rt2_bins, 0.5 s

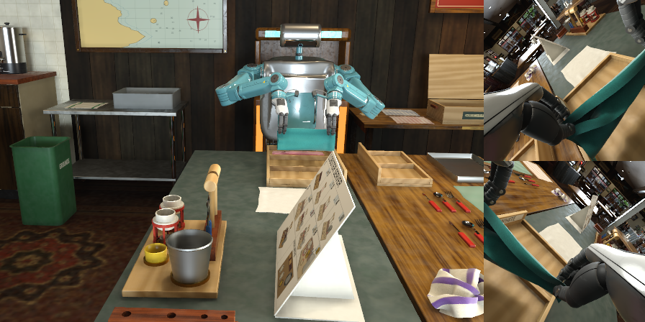R 574 -91 178, 1 0 -100, 100 6 1, 1, tips 16 39 123, 22 54 125, 4 55 124. L 574 111 177, 0 0 -100, -100 5 0, 0, tips 16 -40 123, 22 -55 125, 4 -55 125. Base. Camera 2464 -169 601, -96 -5 -28, -5 100 1

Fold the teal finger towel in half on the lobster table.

0 128 128 128 128 128 128 255 128 128 128 128 128 128 128 128 128 128 128 128 128 128 128 255 128 128 128 128 128 128 128 128 128 128 127 128
